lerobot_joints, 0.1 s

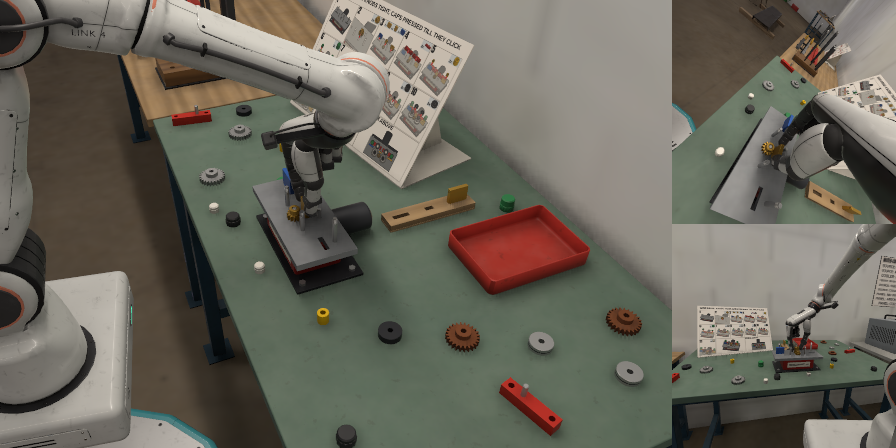R joints -5 11 107 15 84 -135, 498 174 104, 0 0 -100, -18 98 0, 9, tips 21 45 177, 22 86 178, 10 64 89, -15 61 79, -31 59 72. Torso joints 392. Base. Camera 358 -676 755, 17 75 -64, 98 -22 0
{"j1.pos": -5.5, "j2.pos": 10.8, "j3.pos": 107.0, "j4.pos": 15.0, "j5.pos": 84.3, "j6.pos": -135.3, "grip.pos": 7, "thumb_x.pos": 21.1, "thumb_y.pos": 44.8, "thumb_z.pos": 177.0, "index_x.pos": 21.9, "index_y.pos": 86.2, "index_z.pos": 178.5, "middle_x.pos": 9.7, "middle_y.pos": 64.4, "middle_z.pos": 89.3, "ring_x.pos": -14.6, "ring_y.pos": 60.8, "ring_z.pos": 79.4, "little_x.pos": -31.3, "little_y.pos": 59.5, "little_z.pos": 72.3, "t1.pos": 392.1, "forward.pos": 0.0, "left.pos": 0.0, "turn_left.pos": 0.0}

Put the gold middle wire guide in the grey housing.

{"j1.pos": -5.5, "j2.pos": 10.9, "j3.pos": 107.0, "j4.pos": 15.0, "j5.pos": 84.2, "j6.pos": -135.4, "grip.pos": 8, "thumb_x.pos": 21.1, "thumb_y.pos": 43.3, "thumb_z.pos": 176.9, "index_x.pos": 21.9, "index_y.pos": 87.8, "index_z.pos": 178.5, "middle_x.pos": 9.6, "middle_y.pos": 64.4, "middle_z.pos": 89.2, "ring_x.pos": -15.0, "ring_y.pos": 61.3, "ring_z.pos": 79.0, "little_x.pos": -30.5, "little_y.pos": 59.1, "little_z.pos": 72.1, "t1.pos": 392.0, "forward.pos": 0.0, "left.pos": 0.1, "turn_left.pos": 0.0}
